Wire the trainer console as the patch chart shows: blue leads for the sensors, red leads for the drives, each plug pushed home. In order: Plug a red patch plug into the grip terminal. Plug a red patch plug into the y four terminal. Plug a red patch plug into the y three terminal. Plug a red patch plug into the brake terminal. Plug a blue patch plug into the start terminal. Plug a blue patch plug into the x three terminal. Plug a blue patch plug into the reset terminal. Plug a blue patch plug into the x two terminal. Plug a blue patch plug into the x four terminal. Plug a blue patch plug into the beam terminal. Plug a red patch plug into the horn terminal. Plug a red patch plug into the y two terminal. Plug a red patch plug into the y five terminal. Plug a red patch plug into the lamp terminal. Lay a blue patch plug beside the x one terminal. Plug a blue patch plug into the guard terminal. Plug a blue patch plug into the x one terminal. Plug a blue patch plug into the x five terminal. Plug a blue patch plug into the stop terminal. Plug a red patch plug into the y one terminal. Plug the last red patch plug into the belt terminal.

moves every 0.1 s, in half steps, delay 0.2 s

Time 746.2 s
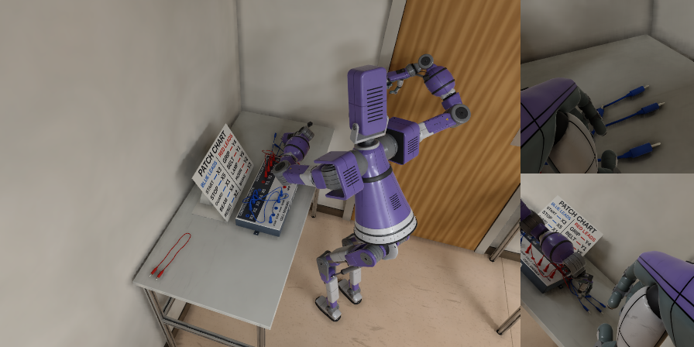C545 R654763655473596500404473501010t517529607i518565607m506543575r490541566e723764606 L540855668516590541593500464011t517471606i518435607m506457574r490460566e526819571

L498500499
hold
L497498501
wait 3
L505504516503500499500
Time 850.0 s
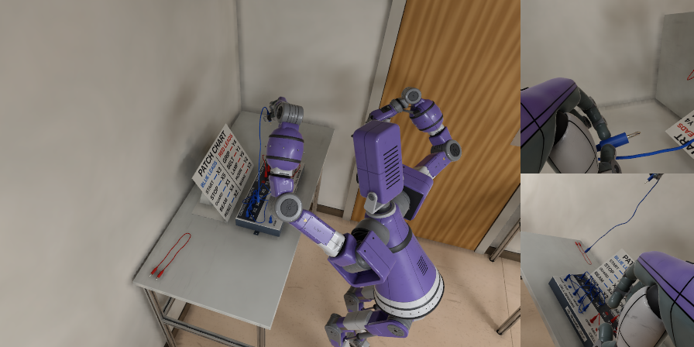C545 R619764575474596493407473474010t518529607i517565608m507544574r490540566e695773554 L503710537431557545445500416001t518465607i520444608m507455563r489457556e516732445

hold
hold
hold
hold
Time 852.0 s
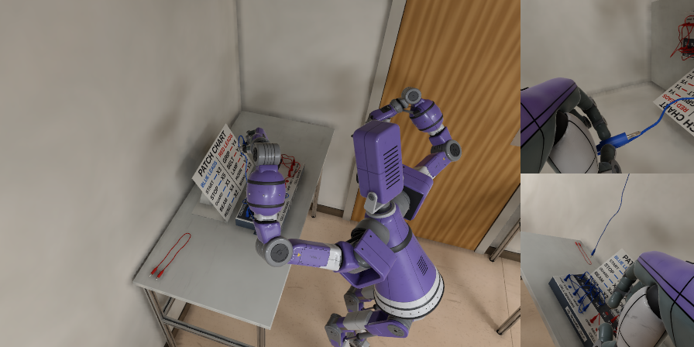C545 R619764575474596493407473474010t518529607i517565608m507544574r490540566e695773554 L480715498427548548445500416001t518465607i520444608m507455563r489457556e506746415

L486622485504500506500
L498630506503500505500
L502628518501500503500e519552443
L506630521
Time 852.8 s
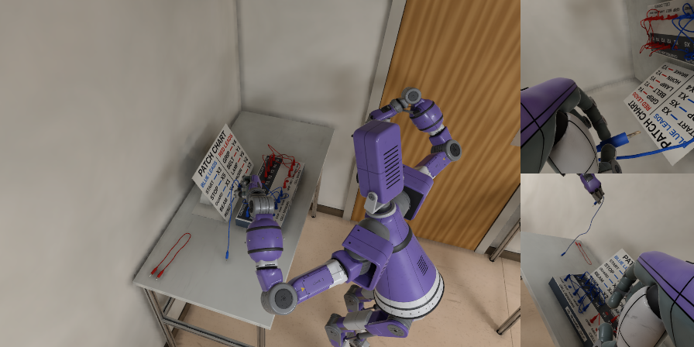C545 R619764575474596493407473474010t518529607i517565608m507544574r490540566e695773554 L476764495424542549446500416001t519465607i520444608m507455563r489457556e510773388

L516600577500492500500
L520590596500486500500
L520576604500480500500
L522564615500474500500e466552638
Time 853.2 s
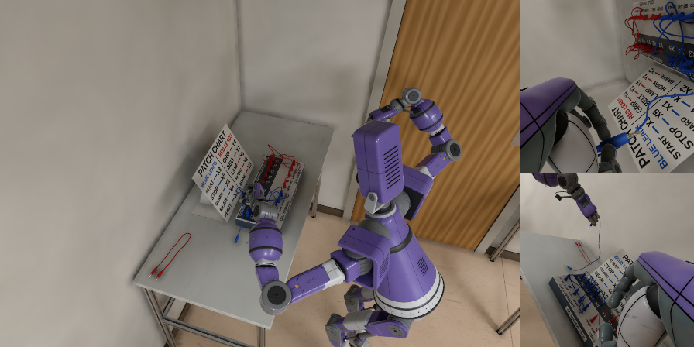C545 R619764575474596493407473474010t518529607i517565608m507544574r490540566e695773554 L478786508422542547449500414001t519465607i520444608m507455563r489457556e507780392

L522556622500470500500e478550653
L524548622501470503500e494546661
L525548625499468502500
L525546625500468500500
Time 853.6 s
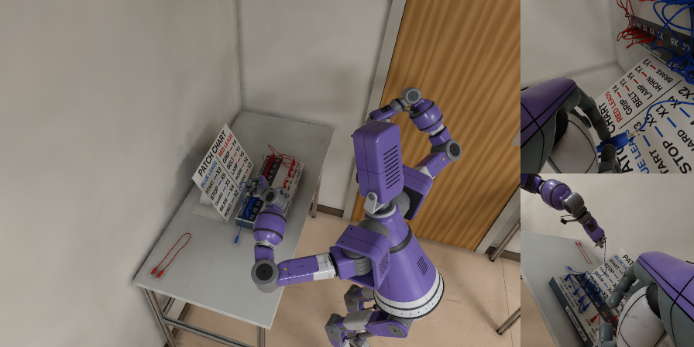C545 R619764575474596493407473474010t518529607i517565608m507544574r490540566e695773554 L483800533414542530467500406001t519465607i520444608m507455563r489457556e501793426

L527544627500470500500
L524546622499472502500
L520550616499474502500
L516562609502478501500e577510621
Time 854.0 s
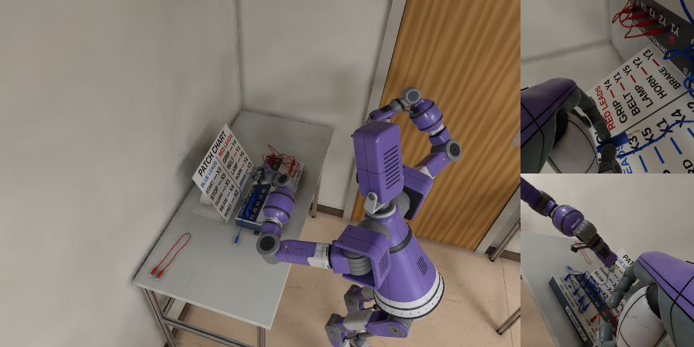C545 R619764575474596493407473474010t518529607i517565608m507544574r490540566e695773554 L487809555410542514485500401001t519466607i520444608m507455563r489457556e506799450

L514572596502482501500e579506603
L512578565499488502500e562500572
L506572532499494502500e534496537
L499556508e512494515
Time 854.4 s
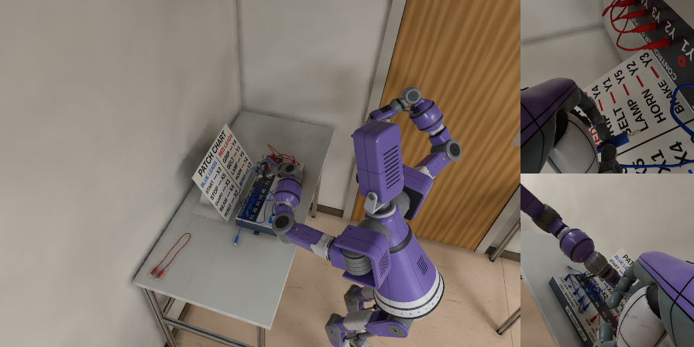C545 R619764575474596493407473474010t518529607i517565608m507544574r490540566e695773554 L490823576409542500500500400001t519466607i520444608m507455563r489457556e521802476

L497538501e504500506
L498518499
Lt501494497i500505497
Lt500496498i499503498
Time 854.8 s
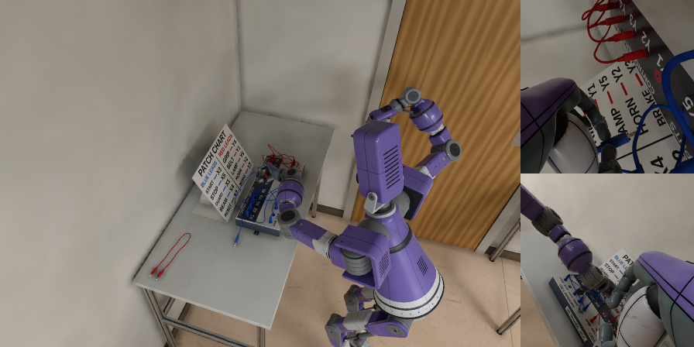C545 R619764575474596493407473474010t518529607i517565608m507544574r490540566e695773554 L491833578409541499501500400001t519466607i520444608m507455563r489457556e526801481

hold
Lm500500501r500500501
hold
L500506500
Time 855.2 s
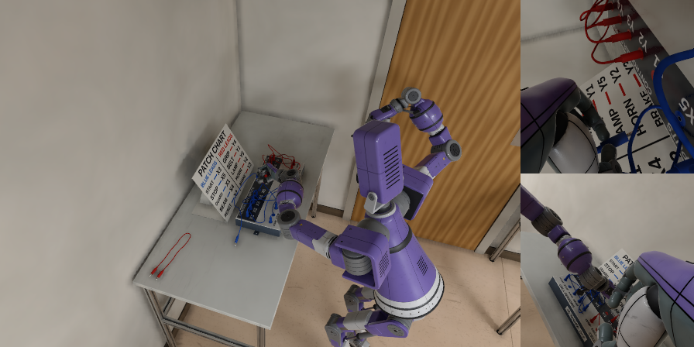C545 R619764575474596493407473474010t518529607i517565608m507544574r490540566e695773554 L491833578409541499501500400001t519466607i519444608m507455563r489457556e526802481

L503514497
L504526495
L503536497
L503538499
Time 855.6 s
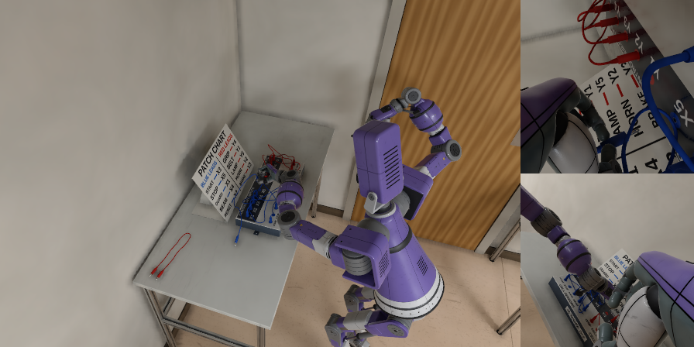C545 R619764575474596493407473474010t518529607i517565608m507544574r490540566e695773554 L491835578409542499501500400001t519466607i519444608m507455564r489457557e526802481

L504532499
L501518498
hold
hold
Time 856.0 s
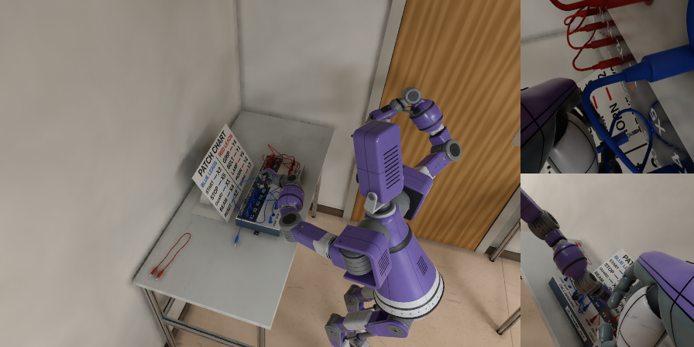C545 R619764575474596493407473474010t518529607i517565608m507544574r490540566e695773554 L491842577409541499501500400001t519466607i519444608m507455564r489457557e528806481

hold
hold
hold
hold
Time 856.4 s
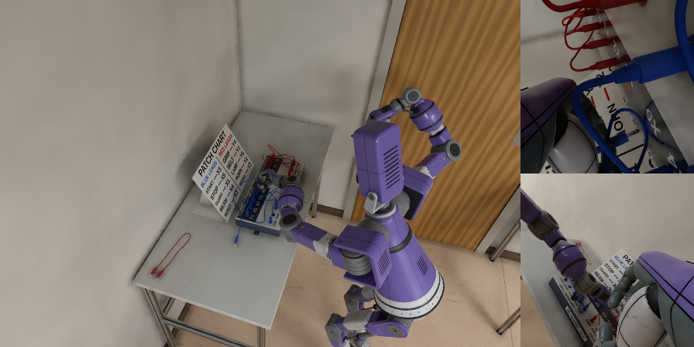C545 R619764575474596493407473474010t518529607i517565608m507544574r490540566e695773554 L491843577409541499501500400001t519466607i519444608m507455564r489457557e528806480

L498506493
L498510489
L498512489
L497508497
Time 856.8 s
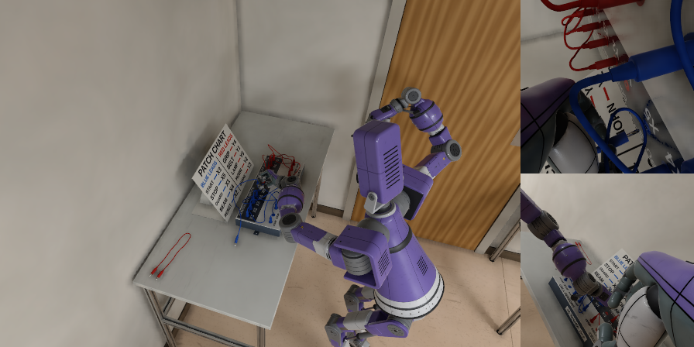C545 R619764575474596493407473474010t518529607i517565608m507544574r490540566e695773554 L491843576409541499501500400001t519466607i519444608m507455564r489457557e528806480

L492506504
L487502506
L481500506
L478500507
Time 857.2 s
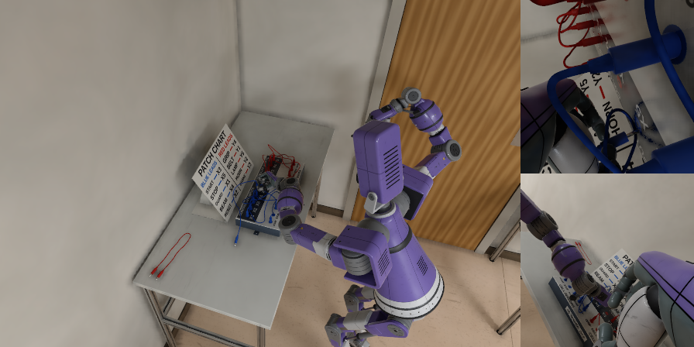C545 R619764575474596493407473474010t518529607i517565608m507544574r490540566e695773554 L490845576409541499501500400001t519466607i519444608m507455564r489457557e528807479

L478500507
L479500506
L486498504
hold
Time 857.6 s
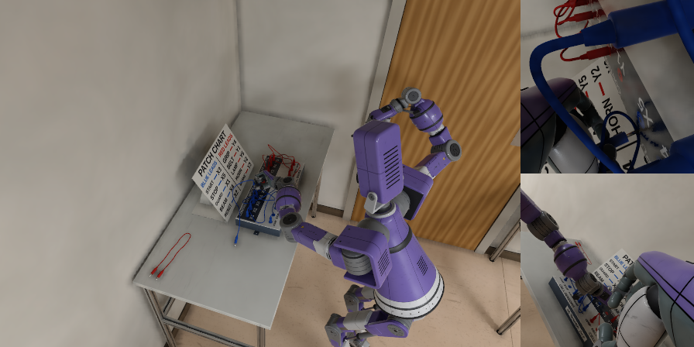C545 R619764575474596493407473474010t518529607i517565608m507544574r490540566e695773554 L486845577409541499502500400001t519465607i519444608m507455564r489457557e529807481

L508494501
L517490499
L526492498
L530496498
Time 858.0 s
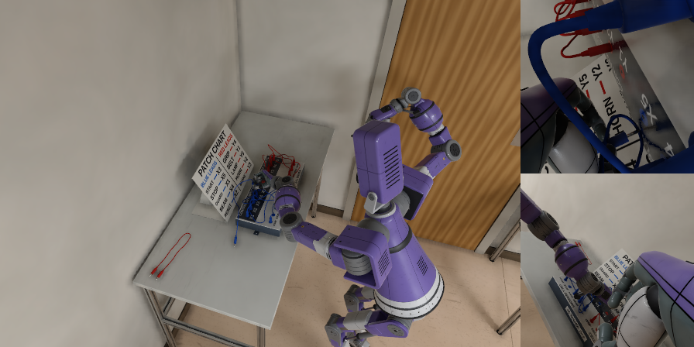C545 R619764575474596493407473474010t518529607i517565608m507544574r490540566e695773554 L486844577409541499501500400001t519465607i519444608m507455564r489457557e529806481

L522500499
hold
hold
hold
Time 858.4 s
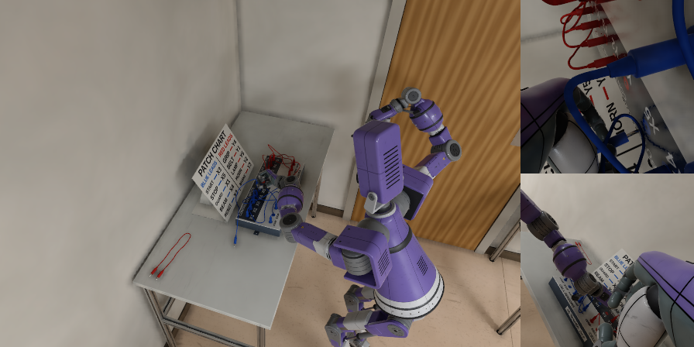C545 R619764575474596493407473474010t518529607i517565608m507544574r490540566e695773554 L490843577409541499501500400001t519465607i519444608m507455564r489457557e529807480

L503502499
L505504497
L505508497
L503510499e499498502
L503512499
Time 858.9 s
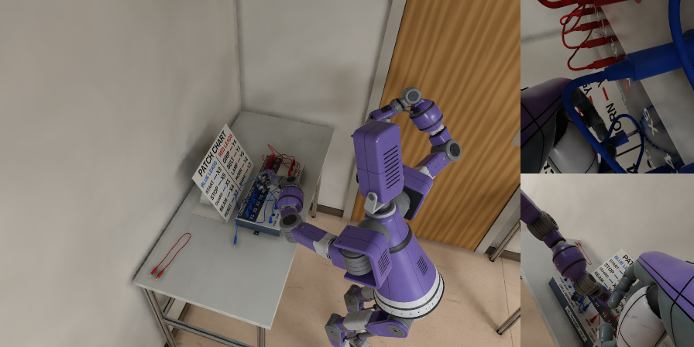C545 R619764575474596493407473474010t518529607i517565608m507544574r490540566e695773554 L491844577409541499501500400001t519465607i519444608m507455564r489457557e529807480

L502508501
L504508499
L506508500t500495498i501506498
L508508501t500494497i501506497
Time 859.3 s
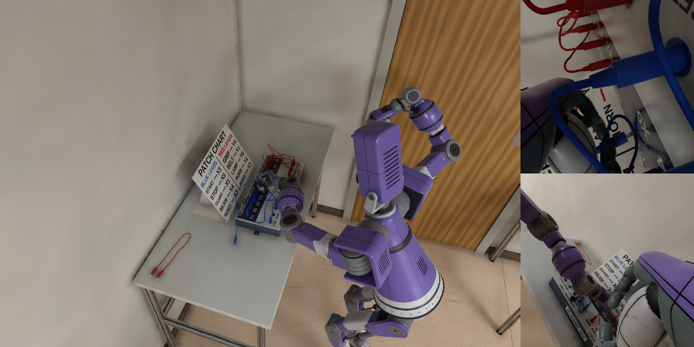C545 R619764575474596493407473474010t518529607i517565608m507544574r490540566e695773554 L491845577409541499501500400001t518465607i519444608m507455564r489457557e529807481

L506508502t501493496i502507496m500500499
L500500500t502492496i502508495r500500499
Lt502491496i502509495
L498500499
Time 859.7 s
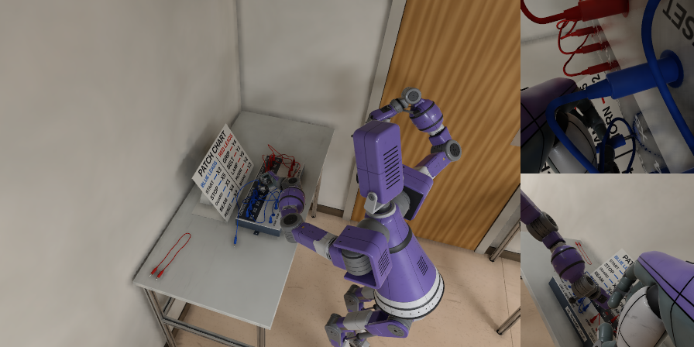C545 R619764575474596493407473474010t518529607i517565608m507544574r490540566e695773554 L493846577409541499501500400001t517465606i519444608m507455564r489457557e529808481

hold
hold
hold
Lt501492496
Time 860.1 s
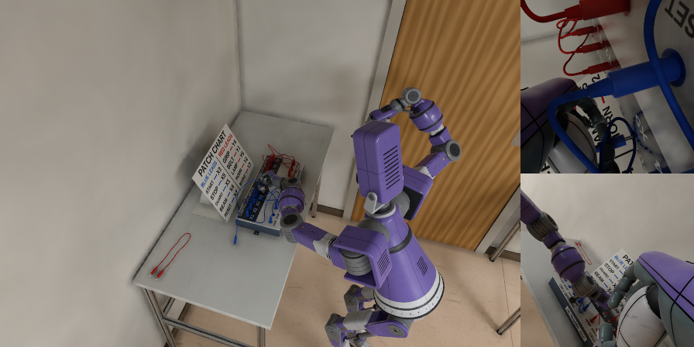C545 R619764575474596493407473474010t518529607i517565608m507544574r490540566e695773554 L492846577409541499501500400001t517465606i520444608m507455563r489457556e529807481

L500498500t501496498i500505498
L502492501
L502490501503500499500m500500501r500500501
L503494499506500500500i500505497
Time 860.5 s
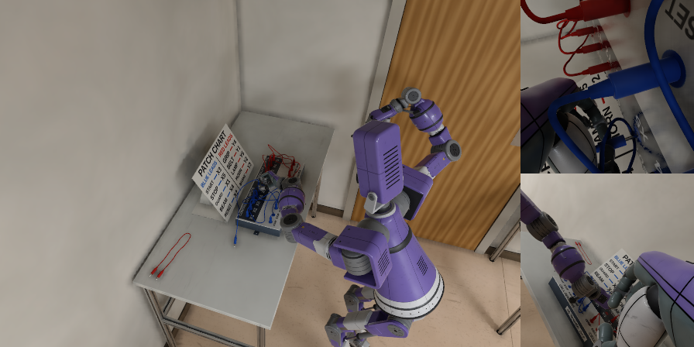C545 R619764575474596493407473474010t518529607i517565608m507544574r490540566e695773554 L493845577409542499501500400001t517465607i520444609m507455563r489457556e529807481

L503504497508500501500
L503510499
L500510500
L500510500
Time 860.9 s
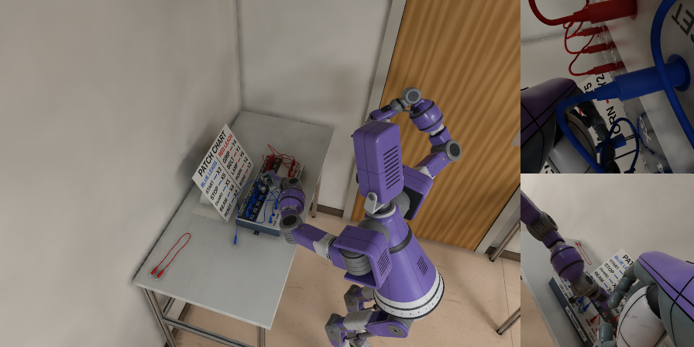C545 R619764575474596493407473474010t518529607i517565608m507544574r490540566e695773554 L493845577409542501501504400001t517466607i519444609m507455564r489457557e529808480

L500508500
L500510500t501494498i501506497
L500510500t501493497i501507496
L500500500t501492496i501508495m500500499
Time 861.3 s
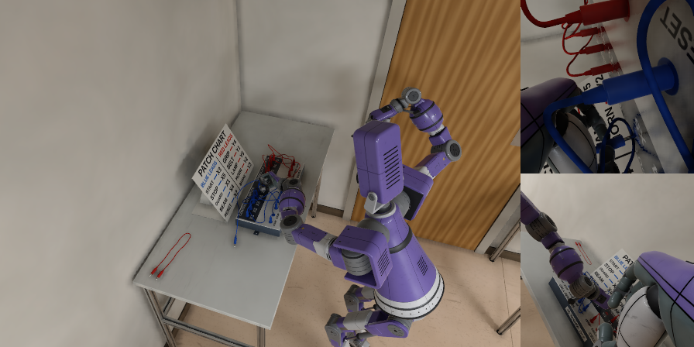C545 R619764575474596493407473474010t518529607i517565608m507544574r490540566e695773554 L493846577409541501501504400001t517466606i519444609m507455564r489457557e529809480

Lt502491496r500500499
hold
hold
L500500500
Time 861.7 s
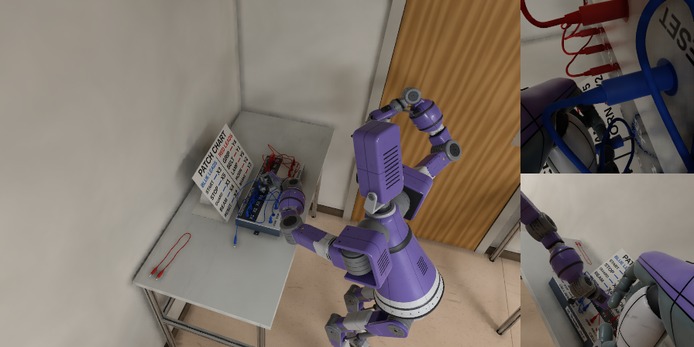C545 R619764575474596493407473474010t518529607i517565608m507544574r490540566e695773554 L493846577409542501501504400001t516466607i518444609m507455563r489457556e529809480

hold
Lt501493497i501507496
Lt501495498i501505497
L501498498m500500501r500500501
hold
L497500497
hold
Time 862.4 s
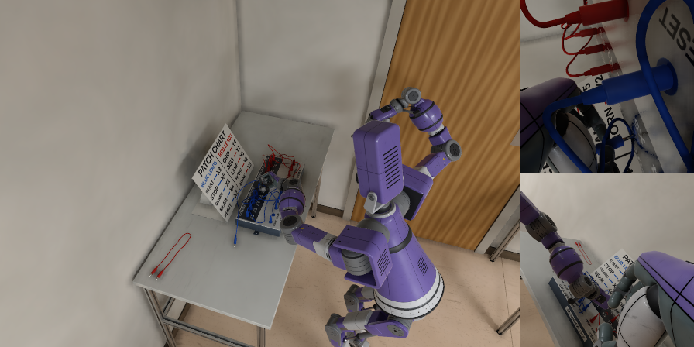C545 R619764575474596493407473474010t518529607i517565608m507544574r490540566e695773554 L493846577409542501501504400001t517466607i518444609m507455563r489457556e529809480

hold
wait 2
L502502501
L502504501
L502506501
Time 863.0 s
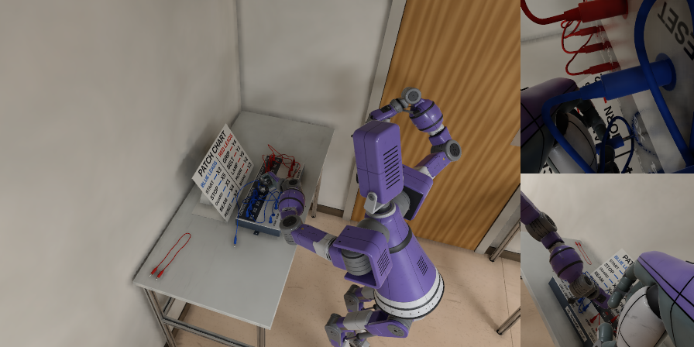C545 R619764575474596493407473474010t518529607i517565608m507544574r490540566e695773554 L493846576409542501501504400001t517466607i518444609m507455564r489457557e529809479

L500506500
L500508500
hold
hold
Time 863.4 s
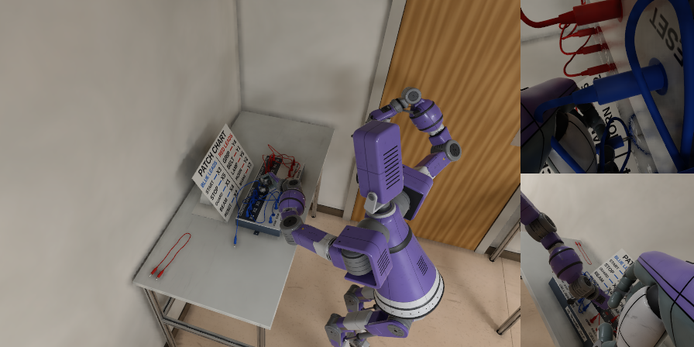C545 R619764575474596493407473474010t518529607i517565608m507544574r490540566e695773554 L493847577409542501501504400001t517466607i518444609m507455564r489457557e529809480

Li501506497
Lt502493497
Li502508496
L499506502t502489495i502511494
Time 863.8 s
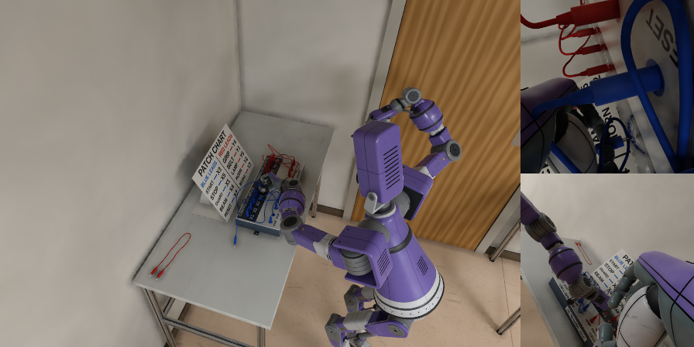C545 R619764575474596493407473474010t518529607i517565608m507544574r490540566e695773554 L493847577409542501501504400001t516466607i518444609m507455564r489457557e529809480

L500512500501500498500t503484491i503515490
L500520500t503482489i503517488
L500524500501500496500i504517488m500500499r500500499
L500526500499500496500t503482490
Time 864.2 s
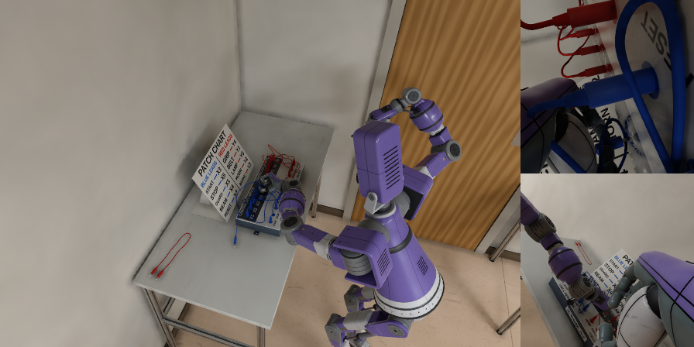C545 R619764575474596493407473474010t518529607i517565608m507544574r490540566e695773554 L493848577409542501501504400001t516465607i518444609m507455564r489457557e530810480

L501528498499500496500
L500528500
hold
hold
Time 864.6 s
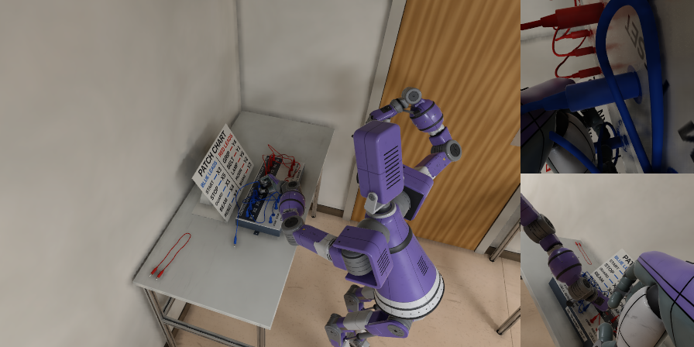C545 R619764574474596493407473474010t518529607i517565608m507544574r490540566e695773554 L493851577410544501501505400000t515464606i518444609m507455563r489457556e531811480

hold
L501510498t506484491i504517488
L501500496500500500500t505491496i502509493m500501504r501501503
L501492498t504501500i500497497m499500507r501502507
R497498501 L501484498t503507500i499492498m499501510r500501507
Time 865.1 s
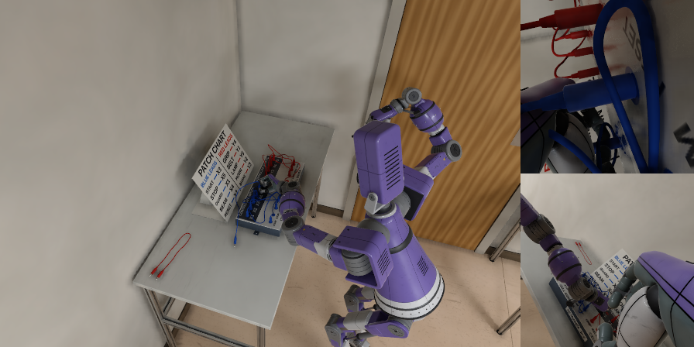C545 R619764574474596493407473474010t518529607i517565608m507544574r490540566e695773554 L493851577411545501501505400000t513464606i518444609m507455563r489457556e531811480

R488490504499502497500 L503466499t502507501i499491499m500500508r500501506
R471486509497504495500 L507450498t501507501m500501504r500501504
R434498520494506487500 L517436499t501502500i500498500m500500502e482472498
R401516525491508482500 L527428501e484468503
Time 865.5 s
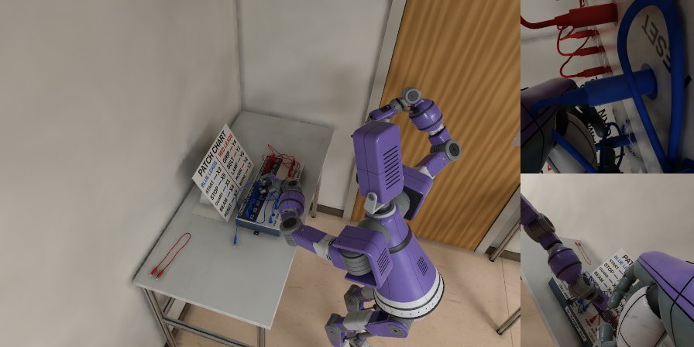C545 R618763575474596493407474475010t518529607i517565608m507544574r490540566e694773555 L494848576411545501501505400008t517469606i518437607m506457573r490459563e529810479

R382530523491510482500 L527414501t500499500e481452506
R378536516492512485500 L523398501e478436507
R380538506494512485500 L516388497e477432505
R384538499496510486500 L508402494e482446502
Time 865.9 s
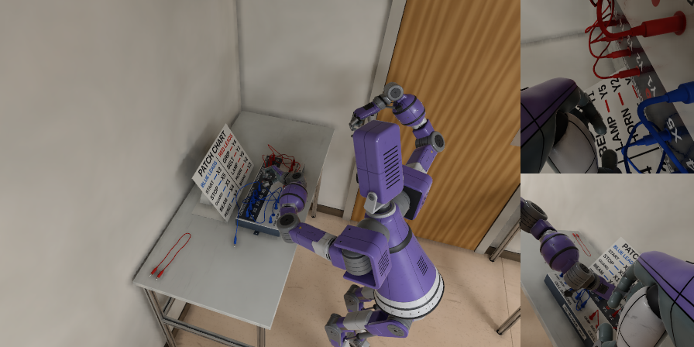C545 R601765579484598489403482481010t518529607i517565608m507544574r490540566e680772568 L498833576410545501501505400011t518471606i518434607m506457575r490460566e525804479

R382538492498510489500 L492426487499496497500
R382538486499510491500 L472458478496494492500
R388540475498510493500 L443484455492490485500
R389542467498508493500 L421494435488486479500
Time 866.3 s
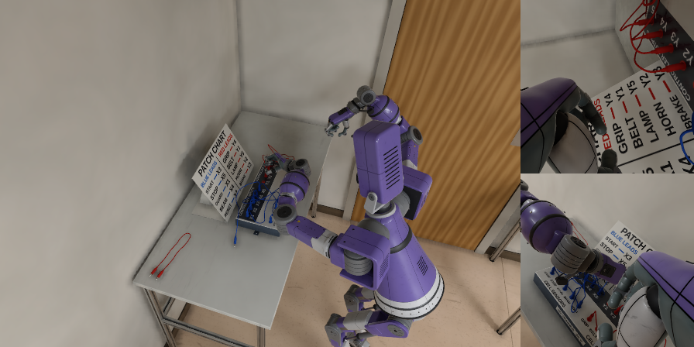C545 R578773579494599486401492488010t518529607i517565608m507544574r490540566e660773578 L500813575411545501502505400010t518471606i518435607m506457575r490460566e521792479

R391542459497508495500e418504510 L410494417487484475500
R391542455499508497500e422504505 L413492407488484473500
R399540449498508499500 L420490399489484471500
R402538441498508499500 L426492395489484469500
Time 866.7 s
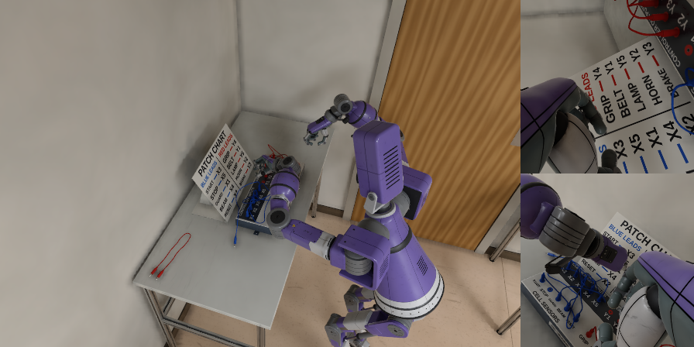C545 R555781573498599484400497494010t518529607i517565608m507544574r490540566e641775582 L486811563418556490510497401010t518471606i518435607m506457575r490460566e514790471

R402536435 L432492390492486468500
R407532431499506502500 L437492392496488469500
R414534424497506503500 L440492389496488469500
R421532421496504505500e432506483 L447494387498490470500
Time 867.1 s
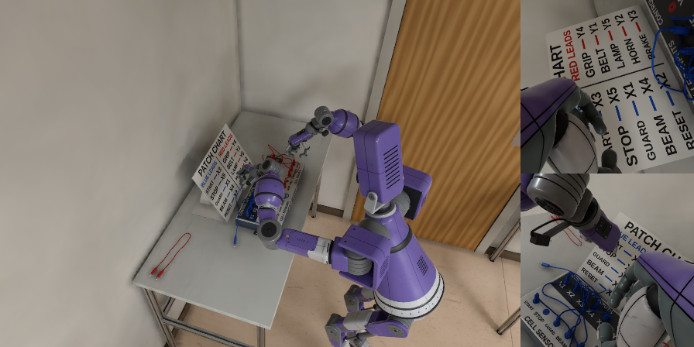C545 R535788562499598483400499499010t518529607i517565608m507544574r490540566e624776581 L471810541433571478519487403010t518471606i518435607m506457575r490460566e505787456

R430528426496502505500 L458496382500490468500
R442526434496502505500 L466496377503492467500
R458528450 L477488374506494468500e492494398
R473532468499502504500 L488482373508494469500
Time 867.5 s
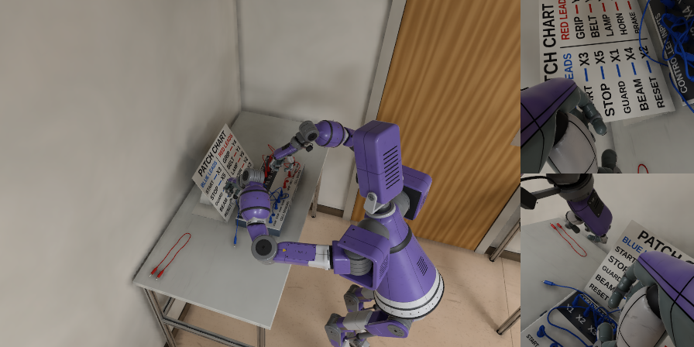C545 R518795546497598480400497502010t518529607i517565608m507544574r490540566e609778578 L461810517452583473522482404010t518471606i518435607m506457575r490460566e500788439

R486520485 L499468379510496472500
R496510494 L506458382512498472500
L514446384515500475500
L519440386517502476500
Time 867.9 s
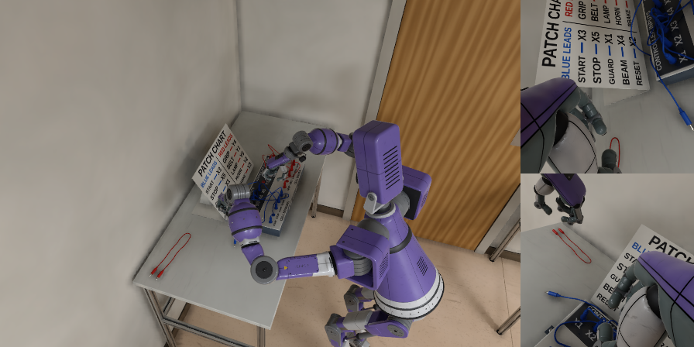C545 R511800538494598479400495503010t518529607i517565608m507544574r490540566e604781575 L459806492471593477521483404010t518471606i518435607m506457575r490460566e500787418

L530438392518504479500
L538436393517506480500
L545438399518506485500
L549440405520506486500e549474411
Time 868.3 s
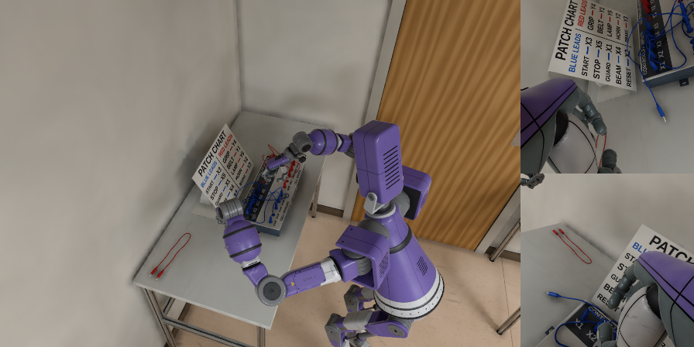C545 R511801538494598479400494503010t518529607i517565608m507544574r490540566e604781575 L464794469486598488518491402010t518471606i518435607m506457575r490460566e504784399

L555438405519508487500e558468410
L562438409520508490500
L569440414520508492500
L577440416521510494500
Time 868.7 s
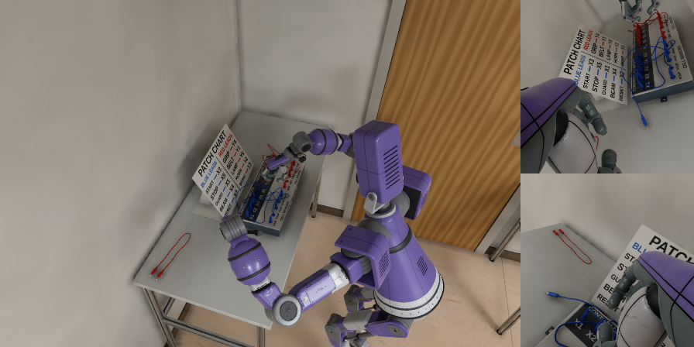C545 R511800538494598479400494503010t518529607i517565608m507544574r490540566e604781575 L474782450495600502512503401010t518471606i518435607m506457575r490460566e514778380

L583444423520512496500e602452423
L588446428520512496500
L579454440518510498500
L562468453515508499500
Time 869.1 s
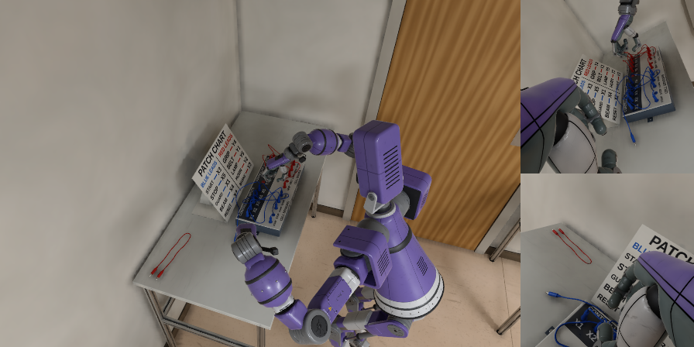C545 R511800538494598479400494503010t518529607i517565608m507544574r490540566e604781575 L490769433498599516506517402010t518471606i518435607m506457575r490460566e533769363

L539490471
R500500500 L517512487
L505516497501500498500
hold
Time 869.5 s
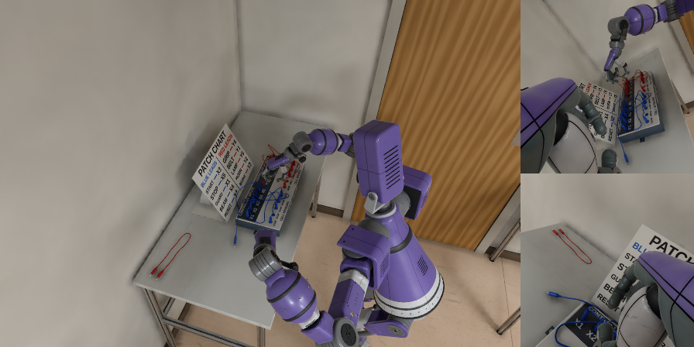C545 R511800538494598479400494503010t518529607i517565608m507544574r490540566e604781575 L503762424499596527500527404010t518471606i518435607m506457575r490460566e548766355

hold
hold
B501502500
B504509501
B508517503
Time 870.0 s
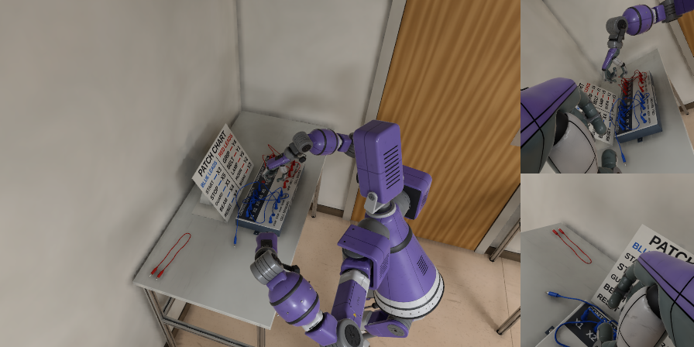C545 R511800538494598479400494503010t518529607i517565608m507544574r490540566e604781575 L504764423500596527500527404010t518471606i518435607m506457575r490460566e550766354

B512525504
B514530505
B513530505
B511526504
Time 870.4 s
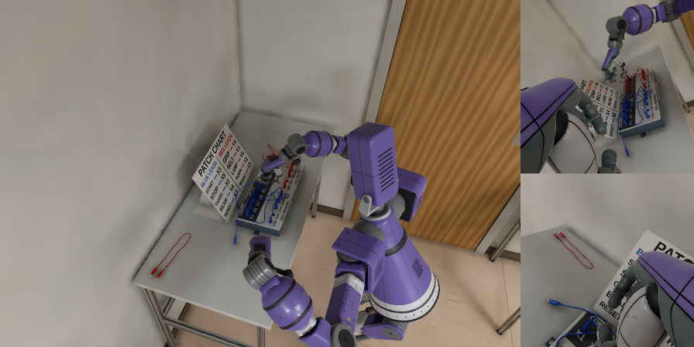C545 R503800534494598479400494502010t518529607i517565608m507544574r490540566e597781572 L497764419500596527501527404010t518471606i518435607m506457575r490460566e545766351

B508518502
hold
hold
hold
